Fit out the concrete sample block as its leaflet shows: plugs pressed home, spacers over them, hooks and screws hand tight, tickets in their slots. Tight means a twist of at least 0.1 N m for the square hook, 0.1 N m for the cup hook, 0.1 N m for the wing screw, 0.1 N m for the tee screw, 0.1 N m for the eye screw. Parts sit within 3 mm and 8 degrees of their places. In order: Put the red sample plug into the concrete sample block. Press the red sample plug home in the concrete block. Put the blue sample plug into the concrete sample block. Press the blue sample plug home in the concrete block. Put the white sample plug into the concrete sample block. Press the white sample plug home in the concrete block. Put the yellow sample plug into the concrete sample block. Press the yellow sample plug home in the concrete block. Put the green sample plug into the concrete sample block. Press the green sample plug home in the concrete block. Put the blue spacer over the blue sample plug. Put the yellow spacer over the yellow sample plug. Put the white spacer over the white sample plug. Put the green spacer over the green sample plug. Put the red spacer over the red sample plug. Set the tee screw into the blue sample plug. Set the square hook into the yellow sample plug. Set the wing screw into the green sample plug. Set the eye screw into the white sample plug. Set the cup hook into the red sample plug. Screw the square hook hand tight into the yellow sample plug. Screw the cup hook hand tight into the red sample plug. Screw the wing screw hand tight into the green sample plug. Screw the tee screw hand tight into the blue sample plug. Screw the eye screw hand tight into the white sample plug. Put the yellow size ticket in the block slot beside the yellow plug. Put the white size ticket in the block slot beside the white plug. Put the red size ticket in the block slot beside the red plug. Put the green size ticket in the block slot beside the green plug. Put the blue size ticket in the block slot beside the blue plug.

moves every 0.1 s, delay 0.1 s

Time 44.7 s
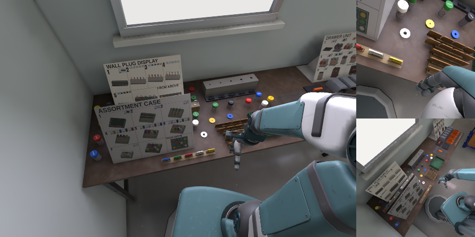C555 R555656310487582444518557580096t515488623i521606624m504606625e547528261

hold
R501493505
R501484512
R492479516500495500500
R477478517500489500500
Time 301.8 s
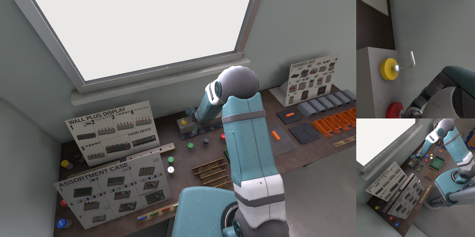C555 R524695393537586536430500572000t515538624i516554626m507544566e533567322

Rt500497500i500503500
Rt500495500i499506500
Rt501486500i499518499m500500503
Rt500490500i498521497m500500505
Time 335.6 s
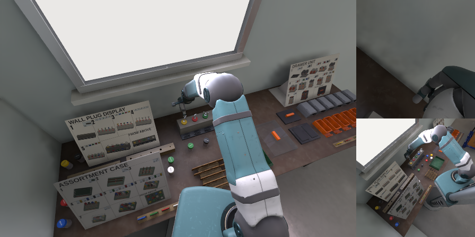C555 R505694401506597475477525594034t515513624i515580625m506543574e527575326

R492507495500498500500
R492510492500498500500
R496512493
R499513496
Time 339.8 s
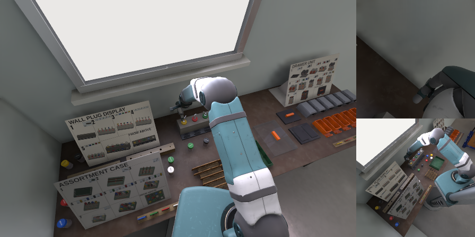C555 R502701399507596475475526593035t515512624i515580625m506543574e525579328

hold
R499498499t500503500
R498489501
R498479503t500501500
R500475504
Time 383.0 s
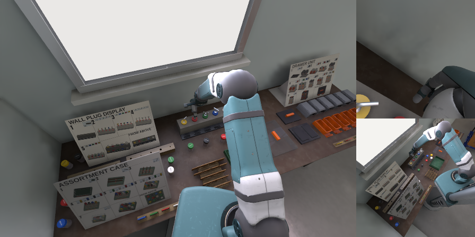C555 R521696399504597475487526596033t515513625i515580625m506543574e535573326

R494500510
R497500511
R501500510500501500500
R506500509500502500500
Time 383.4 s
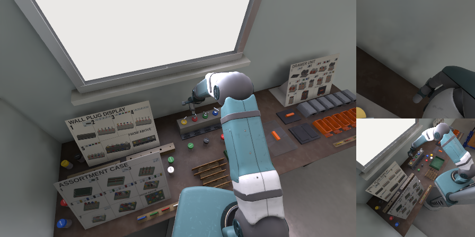C555 R520696404504597474486526596033t515513625i515580625m506543574e535576328

R510500508500502500500
R513501504500502500500
R513501499500502500500
R511500495500502500500
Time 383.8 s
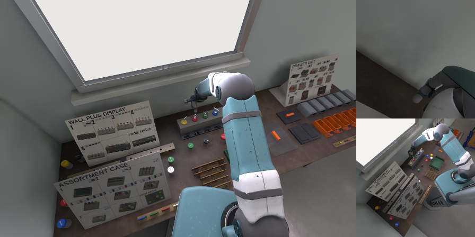C555 R525696405503597474489526596033t515513625i515580625m506543574e537577328

R508500492
R505501490
R501501488
R495500489500499500500
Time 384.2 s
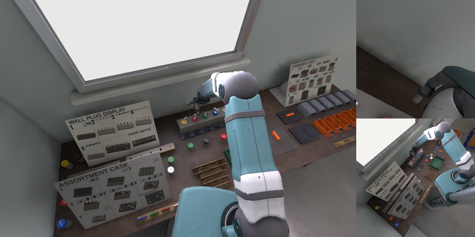C555 R527696401503597474490526596033t515513625i515580625m506543574e538574327

R491500491500498500500
R489500495500498500500
R488501498500498500500
R489501502500498500500
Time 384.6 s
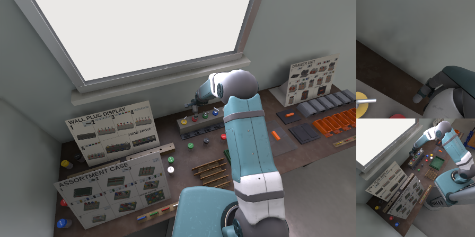C555 R522696399503597474487526596033t515513625i515580625m506543574e535573326

R491501506500498500500
R494500509
R498500510
R502500511500501500500
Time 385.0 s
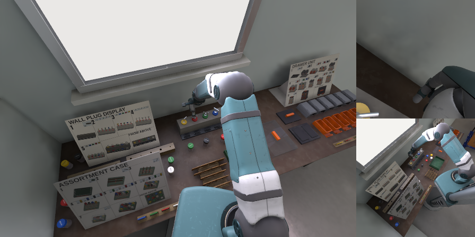C555 R520697402504597474486526596033t515513625i515580625m506543574e534575328

R505500510
R505500507500501500500
R504500503
R504500501500501500500
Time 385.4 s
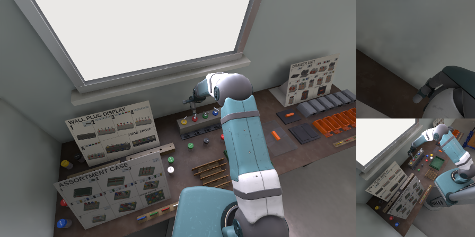C555 R521697405504596474487526596033t515513625i515580625m506543574e535577329

R503500501
hold
hold
hold
R498501499
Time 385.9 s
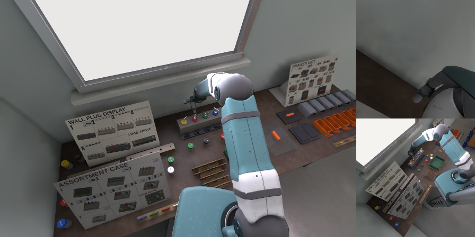C555 R522697406503596474488526596033t515513625i515580625m506543574e536578329

R495502498
R493505496500499500500
R493507495500498500500
R496507496
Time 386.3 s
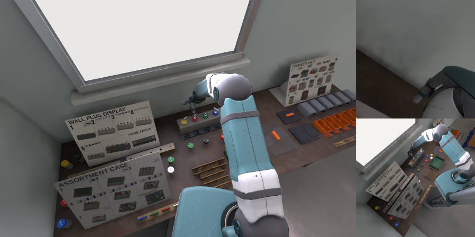C555 R520698404504597474487526596033t515513625i515580625m506543574e534578329

R499506497
R500506498
R500505499
R500505499
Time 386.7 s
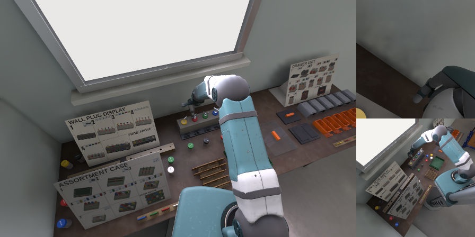C555 R519701403504597474486526596034t515513625i515580625m506543574e534579329

R500505499
R501505499
hold
R501502499501500500500
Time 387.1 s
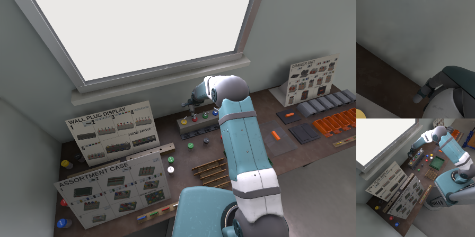C555 R519701404504596474486527595035t516512625i515580625m506543574e534580330

R500497498t499502500
R500489499
R500480499
R500475497503497499500
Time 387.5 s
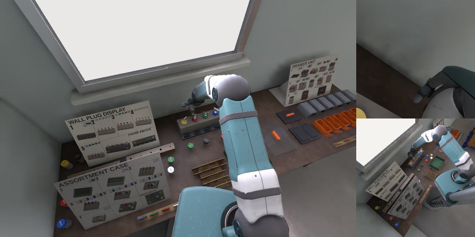C555 R520698403504597474486526596033t515514625i515580625m506543574e534576328

R501475494505494498500t500499500
R504481488510489496500
R508488481514484494500
R510491478515483492500
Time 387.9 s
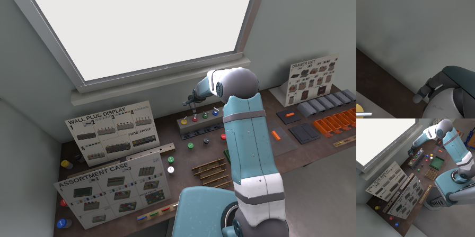C555 R521689400510599487475515596030t518517624i515580625m506543574e535565321

R511492478514485492500t495492500
R508495483512488493500
R504498489508492495500t499499500
R502499495
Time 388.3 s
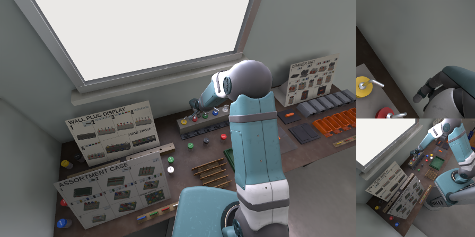C555 R525686393522597510456501590034t515512624i515580625m506543574e536559317

R501500499501499499500
hold
hold
R500500500
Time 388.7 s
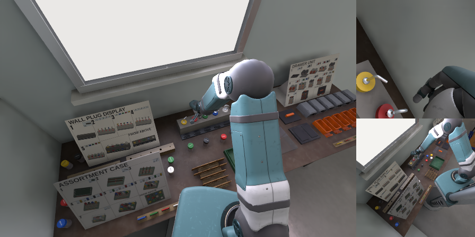C555 R525686392523597512455500589034t515513624i515580625m506543574e536559317

hold
R499500503497502501500
R496501509493506504500
R493502516489511507500
R490502521486515508500
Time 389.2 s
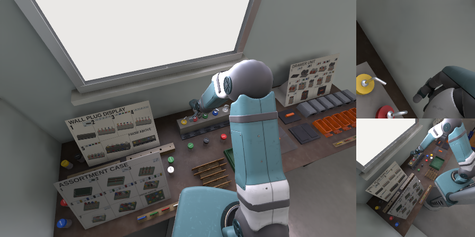C555 R524686395519598504460504592034t515513624i515580625m506543574e536561319

R489503522484517508500
R490505523484517507500
R493513517488514505500
R497524508494507502500
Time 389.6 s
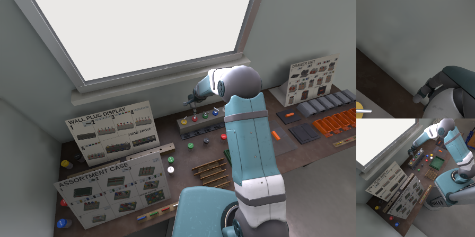C555 R519688403506597478482523596034t515513624i515580625m506543574e534571325

R500528502
R502526500500501500500
R502520500
R502512500501500500500
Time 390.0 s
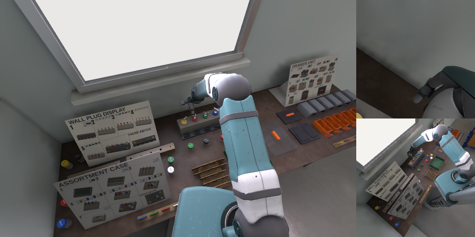C555 R519700404504596474486527595034t515513624i515580625m506543574e534580329

R501506500
R500505499
R500506499
Rt500502500
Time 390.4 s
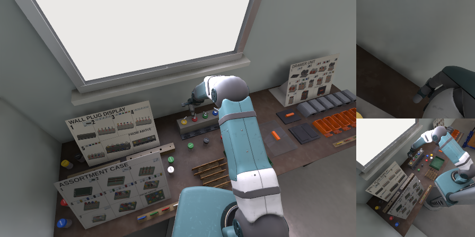C555 R519701405504597474486526596035t515512624i515580625m506543574e534580330

Rt500503500
hold
Rt500504500
R500501499
R499494499
R499486500t500504500
